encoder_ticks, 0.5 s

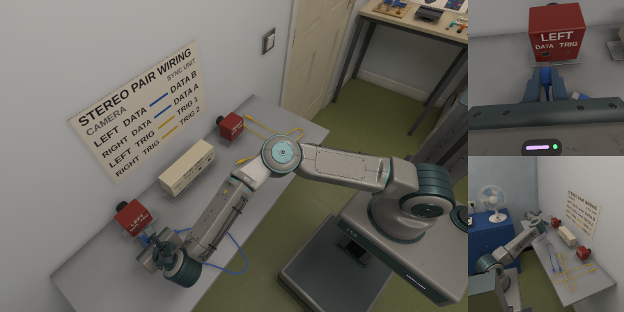R joints 60 78 69 73 -129 81 -76, 642 -478 58, 11 -82 -56, -99 -13 0, 15. Torso joints 586. Base. Camera 630 -76 821, -40 -46 -80, -72 70 -4
2734,2937,2829,2884,580,2973,1187,15,586,0,0,2048

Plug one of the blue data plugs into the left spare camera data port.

2732,2949,2832,2838,570,2952,1163,0,585,0,0,2048
